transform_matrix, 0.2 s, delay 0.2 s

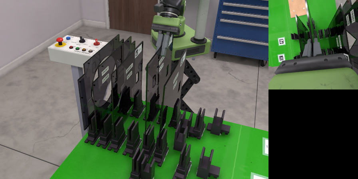R 377 531 400, 39 39 -83, 71 -71 0, 9. Camera 790 1294 832, -31 -76 -57, -93 38 0
matrix: 0.589 0.707 0.392 0.377 0.587 -0.707 0.393 0.531 0.555 -0.001 -0.832 0.400; gripper: 0.009

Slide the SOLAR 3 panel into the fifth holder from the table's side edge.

matrix: 0.589 0.707 0.391 0.375 0.588 -0.707 0.393 0.532 0.554 -0.001 -0.833 0.366; gripper: 0.000
